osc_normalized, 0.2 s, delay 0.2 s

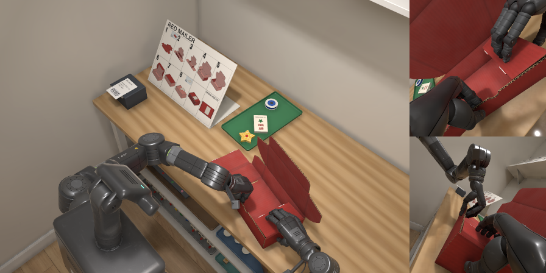R 507 -196 866, 12 55 -83, 18 81 56, 64, tips 15 7 124, 21 86 125, 4 86 125, -12 87 122, -27 88 110. L 495 -43 856, -7 1 -100, -97 25 7, 0, tips 15 -37 124, 22 -49 125, 4 -50 125, -13 -48 122, -27 -49 109. Base. Camera -24 -469 2045, 41 48 -78, 75 -66 -1

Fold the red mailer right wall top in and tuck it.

[-0.002, 0.002, -0.014, -0.077, 0.016, 0.000, -0.27, 0.000, 0.034, 0.001, 0.000, 0.000, 0.000, 0.000, 0.000, 0.000, 0.000, -0.030, 0.000, 0.000, -0.019, 0.000, 0.000, 0.000, 0.000, 0.000, 0.000, 0.000, 0.99, 0.000, 0.000, 0.000, 0.000, 0.000, 0.000, 0.000, 0.000, 0.000, 0.000, 0.000, 0.000, 0.000, 0.000, 0.000, 0.000, 0.000, 0.000]
